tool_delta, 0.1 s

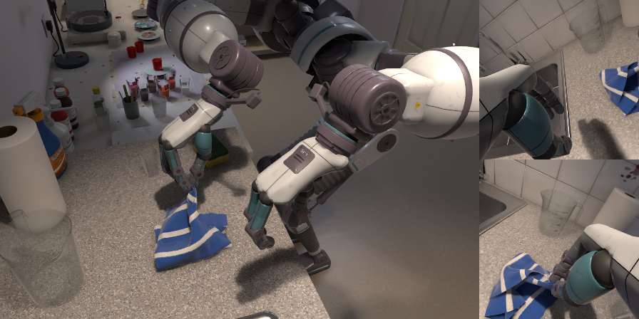R -100 566 629, 2 98 -21, -94 -5 -33, 0, tips 20 50 153, 31 65 155, 7 58 151. L 71 514 460, -1 100 -1, 86 2 52, 40, tips 21 -28 153, 30 -88 155, 6 -89 155. Camera 832, 1 63 78, 100 -1 0

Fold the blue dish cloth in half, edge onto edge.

R512505453501506492500t505531486i497477489m500496498 L500501500500500500499t500499500i500500500m500501499
